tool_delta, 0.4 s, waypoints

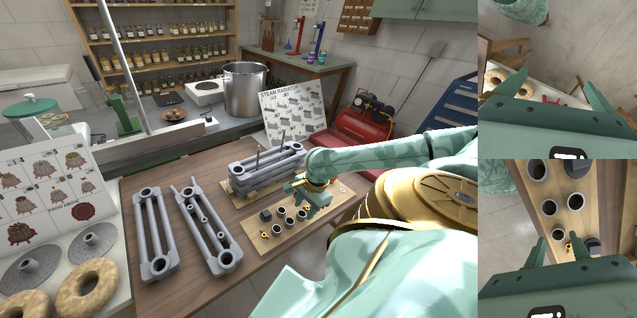R 217 527 360, -1 100 -1, -45 0 89, 46. L -435 290 -220, 1 100 0, -69 1 -73, 110. Base. Head -46 40. Camera 579, 0 65 76, 100 0 0

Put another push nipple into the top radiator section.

R499502526 L500500500
